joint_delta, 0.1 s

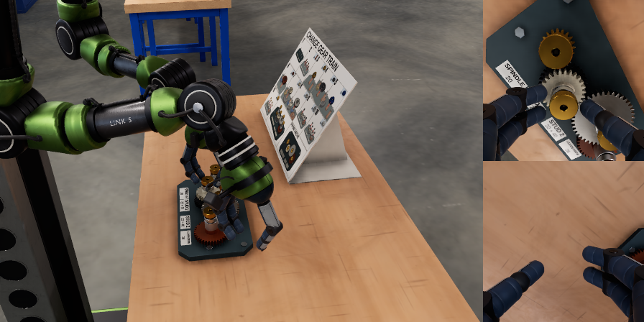R joints 15 -17 121 -19 -69 -150, 391 -340 162, 0 0 -100, -72 69 0, 38, tips 0 -28 145, 12 27 146, -12 27 146. L joints -49 -13 105 -10 -53 -164, 331 -46 85, 0 -1 -100, 81 -59 0, 33, tips 0 25 145, 12 -24 146, -12 -24 147. Torso joints 845. Base. Camera 327 -951 698, 8 84 -53, 99 -10 -2

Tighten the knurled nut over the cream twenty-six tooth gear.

R500500500500500500499t500500500i500499500m500500500 L472508492390454683501t500500500i500500500 B500500500
